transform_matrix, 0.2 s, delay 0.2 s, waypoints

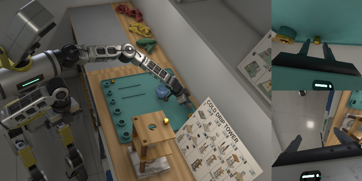R 403 4 361, 0 0 -100, 0 100 0, 110. L 427 744 35, 40 46 -79, -75 66 1, 44. Base. Camera 1059 -234 1205, -54 48 -69, 63 77 4
right matrix: -1.000 0.000 0.000 0.403 0.000 1.000 0.000 0.004 0.000 0.000 -1.000 0.361; gripper: 0.110
left matrix: -0.526 -0.750 0.403 0.427 -0.590 0.662 0.463 0.744 -0.613 0.006 -0.790 0.035; gripper: 0.044
base: 0.000 0.000 0.000

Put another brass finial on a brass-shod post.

right matrix: -1.000 0.001 0.000 0.404 0.001 1.000 -0.001 0.005 0.000 -0.001 -1.000 0.361
left matrix: -0.528 -0.740 0.416 0.426 -0.582 0.672 0.458 0.744 -0.619 -0.001 -0.786 0.028
